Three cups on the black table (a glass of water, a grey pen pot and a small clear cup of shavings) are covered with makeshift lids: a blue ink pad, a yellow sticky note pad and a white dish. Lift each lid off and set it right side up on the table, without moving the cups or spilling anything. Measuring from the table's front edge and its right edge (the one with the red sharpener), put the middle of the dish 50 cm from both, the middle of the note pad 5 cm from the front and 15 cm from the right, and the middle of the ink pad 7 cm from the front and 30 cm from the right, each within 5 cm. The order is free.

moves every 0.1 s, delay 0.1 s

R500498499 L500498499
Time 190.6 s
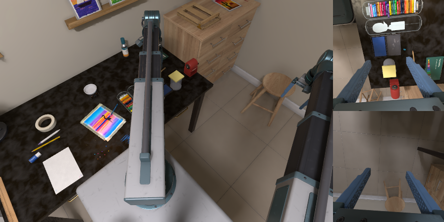C557 R646674376500600500433500574080e633611354 L485674441500600500433500574080e485611415

R500500499 L500500499
R500505498e500507500 L500505498e500507500
R500512498e500514500 L500512498e500514499
R500519499e500519500 L500519499e500519500
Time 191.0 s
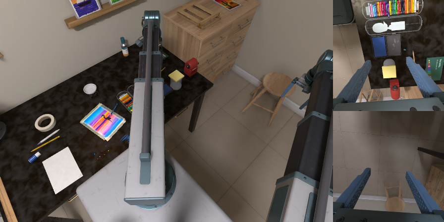C557 R646674376500600500433500574080e633610354 L485674441500600500433500574080e485610415

R500524499e500523500 L500524499e500523500
R499529499e500523500 L500529499e500523500
R499527498e500523500 L500527498e500523500
R500527498e500523500 L500527498e500523500
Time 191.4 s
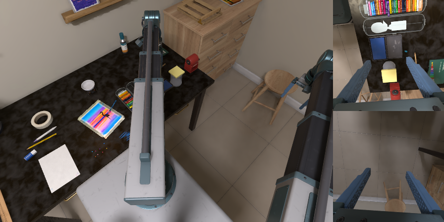C557 R646674376500600500433500574080e633610354 L485674441500600500433500574080e485610415

R500528499e501523500 L500528498e500523500
R500528499e501523500 L500528499e500523500
R500527499e500523500 L500527499e500523500
R500528498e500523500 L500527499e500523500
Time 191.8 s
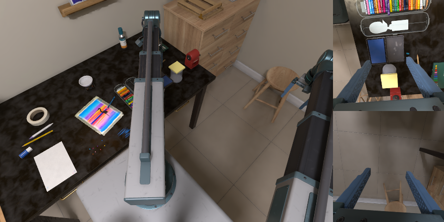C557 R646674376500600500433500574080e633610354 L485674441500600500433500574080e485610415

R500527498e500523500 L500527499e500523500
R500528499e500523500 L500527499e500523500
R500525499e500523500 L500525498e500523500
R500520499e500522500 L500520498e500522500
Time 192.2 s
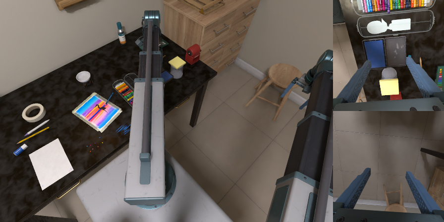C557 R646674376500600500433500574080e633610354 L485674441500600500433500574080e485610415

R500512498e500514500 L500512499e500514500
hold
hold
hold
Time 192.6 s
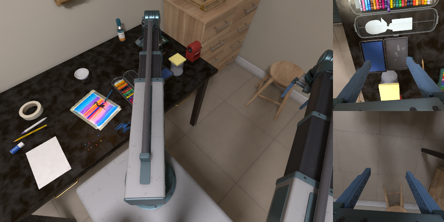C557 R646674375500600500433500574080e633611354 L485674441500600500433500574080e485611415

hold
L502498500
L505498503
L510498507
L515498510
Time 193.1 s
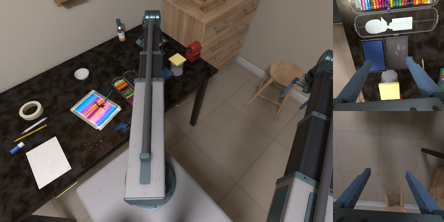C557 R646674375500600500433500574080e633611354 L486674441500600500433500574080e486611416

L519498513
L522498516
L524498518
L526498519
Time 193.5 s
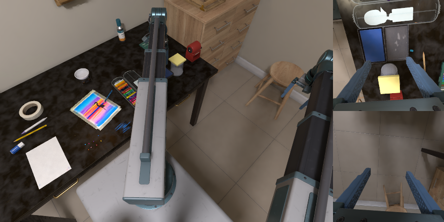C557 R646674375500600500433500574080e633611354 L492674446500600500433500574080e492611422

L527498519
L528498520
R500498499 L527498519
L526498518
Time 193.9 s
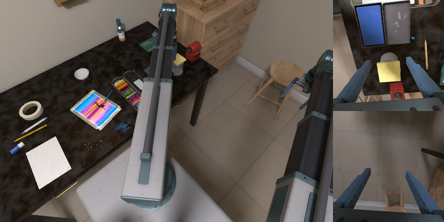C557 R646674375500600500433500574080e633611354 L504674456500600500433500574080e502611431

L522498516
L517498513
L511498509
L508498505
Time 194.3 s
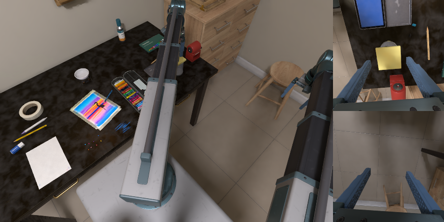C557 R646674375500600500433500574080e633611354 L514674463500600500433500574080e510611438

hold
hold
hold
R500500499 L500500499
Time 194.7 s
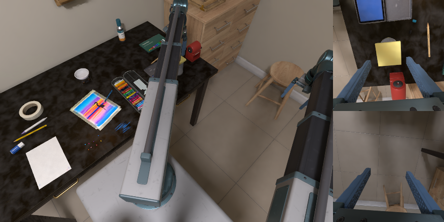C557 R646674375500600500433500574080e633611354 L516674465500600500433500574080e512611440

R500507499e500509500 L500506499e500509500
R500516499e500517500 L500515499e500517500
R500523499e500522500 L500522499e500522500
R500525499e500524500 L500525499e500524500
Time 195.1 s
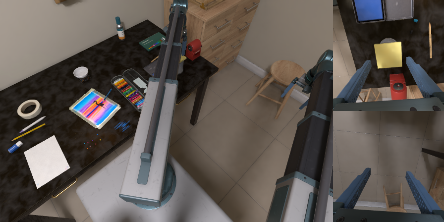C557 R646674376500600500433500574080e633611354 L516674465500600500433500574080e512611440

R500523499e500523500 L500523499e500523500
R500519498e500521500 L500518499e500521500
R500510498e500512500 L500510498e500512500
L500501498
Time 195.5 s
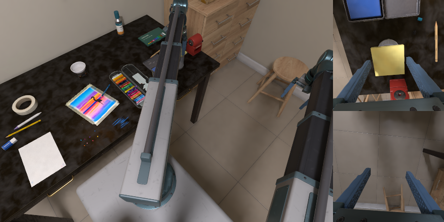C558 R646674375500600500433500574080e633610354 L516674465500600500433500574080e512610440

hold
hold
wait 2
R499499499 L500498499
R499500499 L500499499
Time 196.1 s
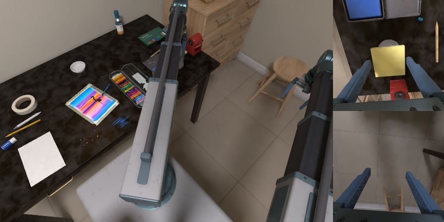C557 R646674375500600500433500574080e633611354 L516674465500600500433500574080e512611440

R500501499 L500501499
R500502499 L500501499
R500502499 L500502499
R500502499 L500502499
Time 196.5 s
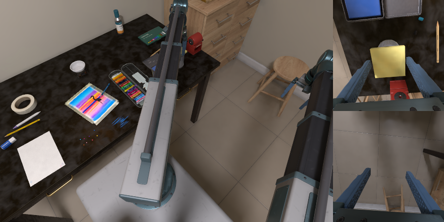C557 R646674376500600500433500574080e633611354 L516674465500600500433500574080e512611440

R500502499 L500502499
R500502499 L500502499
R500502499 L499501498
R500501499 L499501498
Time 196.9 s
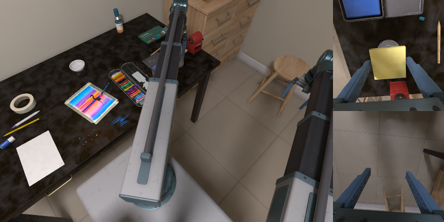C557 R646674376500600500433500574080e633611354 L516674465500600500433500574080e512611440

hold
R500498499 L500498499
hold
hold
hold
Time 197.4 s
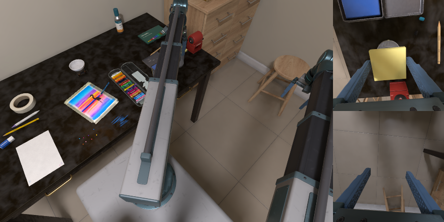C557 R646674376500600500433500574080e633611354 L516674465500600500433500574080e512611440

hold
hold
R500497499 L500497499
R500496499 L500496499
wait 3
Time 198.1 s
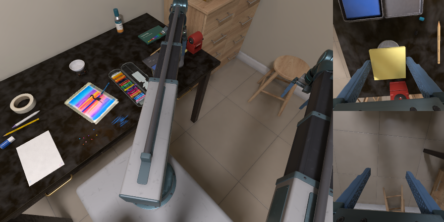C557 R646674376500600500433500574080e633611354 L516674465500600500433500574080e512611440

L500497498500500500497
hold
L500497499500500500497
L500497499500500500497
hold
L500498499501500500497
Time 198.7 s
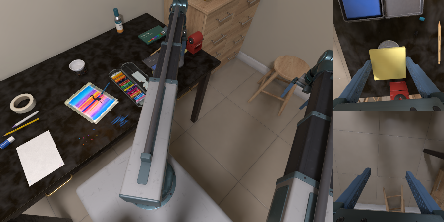C557 R646674376500600500433500574080e633611354 L516674465500600499433500574076e512611440

hold
L500498499500500500497
L500498499500500500497
L500498499500500500497
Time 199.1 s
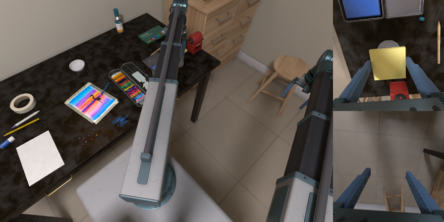C557 R646674376500600500433500574080e633611354 L516674465500600500433500574076e512611440

L500497499500500500497
L500498499500500500497
L500497499501500500497
L500497499501500500497
L500498499500500500497
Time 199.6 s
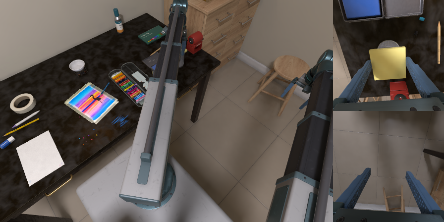C557 R646674376500600500433500574080e633611354 L516674465500600500433500574076e512611440

L500498499500500500497
L500498499500500500497
L500497499500500500497
R500494499e500496500 L500494499500500500497e500496500
R500488499e500489500 L500487499501500500497e500489499
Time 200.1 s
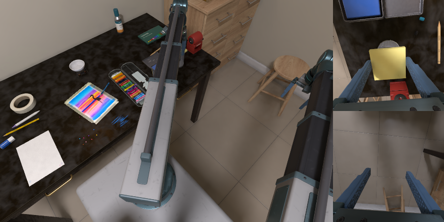C557 R646674376500600500433500574080e633611354 L516674465500600499433501574076e512611440

R500481498e500483500 L500480498501500500497e500483499
R500479498e500481500 L500478498500500500497e500481500
R500483499e500485500 L500483499500500500497e501485501
L500491499500500500497
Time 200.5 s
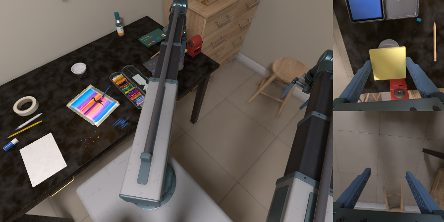C557 R646674376500600500433500574080e633612354 L516674465500600500433500574076e512612440

L500497499500500500497
L500498499500500500497
L500498499500500500497
L500498498500500500497
L501498498500500500497
L504498497501500500497
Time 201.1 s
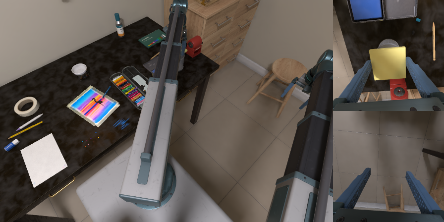C557 R646674376500600500433500574080e633611354 L516674465500600499433500574076e512611440

L508498496
L514497494500500500500
L520498493
L526498492
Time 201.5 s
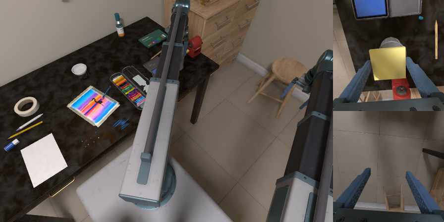C557 R646674376500600500433500574080e633611354 L519674464500600500433500574076e515611439

L530498491
L532498490
L532498489
L532498489
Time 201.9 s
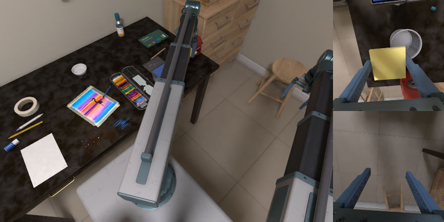C557 R646674376500600500433500574080e633611354 L531674461500600500433500574076e525611436

L531498490
L528498491
L522498492
L515498494
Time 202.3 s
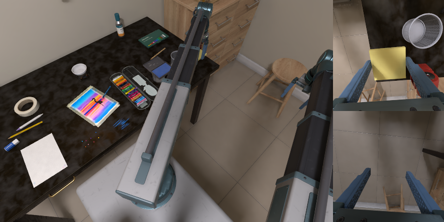C557 R646674376500600500433500574080e633611354 L544674457500600500433500574076e536611433

L508498496
hold
hold
hold
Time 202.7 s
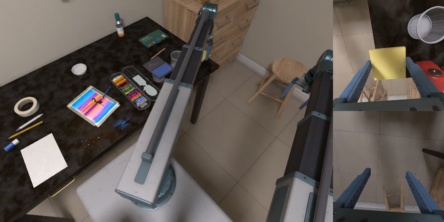C557 R646674376500600500433500574080e633611354 L548674455500600500433500574076e540611431

R500499499 L500498499500500500497
R500503499e500505500 L500503499500500500497e501505500
R499510499e500512500 L500510499500500500497e501512500
R499518499e500519500 L500518499500500500497e501519500
R500524499e500522500 L500524499500500500497e500522500
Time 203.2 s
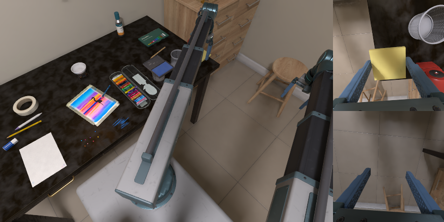C557 R646674376500600500433500574080e633611354 L548674455500600500433500574076e540611432

R500528499e501523500 L500527499501500500497e500523499
R500527498e501523500 L500527499501500500497e500523499
R500527498e500523500 L500527499e500523500
R500527499e501523500 L500526499e500523501
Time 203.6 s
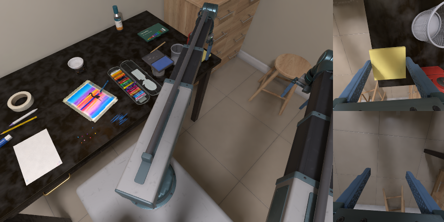C557 R646674376500600500433500574080e633610354 L548674455500600500433500574076e540610431

R500527499e501523501 L500527499e500523501
R500527499e500523501 L500526498e500523501
R500527499e500523501 L500526499e500523501
R500523499e500523501 L500523499e500523501
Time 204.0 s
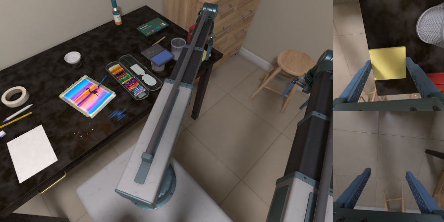C557 R646674376500600500433500574080e633610354 L548674455500600500433500574076e540610431

R500517499e500519500 L500516499e500519501
L499507499
hold
hold
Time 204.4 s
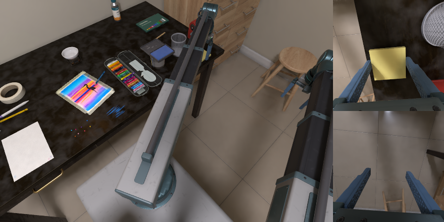C558 R646674376500600500433500574080e633611354 L548674455500600500433500574076e540611431

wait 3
R499499499
R499500499 L500499499
R500501499 L500501499
R500502499 L500502499
R500502499 L500501499
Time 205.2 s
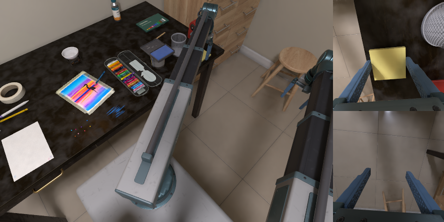C557 R646674376500600500433500574080e633611354 L548674456500600500433500574076e540611431

R500502499 L500502499
R500503499 L500502499
R500503499 L500503499
R500503499 L500502499
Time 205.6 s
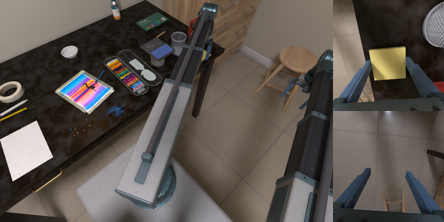C557 R646674376500600500433500574080e633611354 L548674456500600500433500574076e540611431

R500497499e500499500 L500497499e501499500
hold
hold
hold
